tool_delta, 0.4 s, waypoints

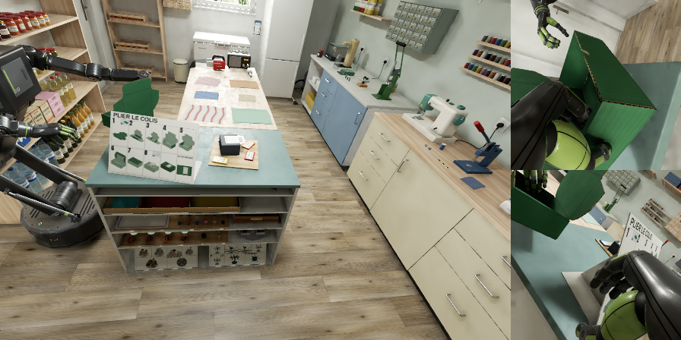R -779 688 918, 32 91 27, 70 -42 58, 47, tips 15 16 125, 21 77 125, 4 78 125, -12 78 121, -28 80 109. L -637 742 1394, 33 86 -38, 46 21 87, 3, tips 16 -29 123, 21 -47 125, 4 -47 125, -13 -48 121, -28 -105 101. Base. Camera 1701, 8 63 77, 99 -12 0

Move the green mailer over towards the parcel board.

R501500500500500500501t500500499i500500500m500499500r500500500l500500500 L620431438480494477497t502473489i497520489m501510494r501503498l500500500 B500500500
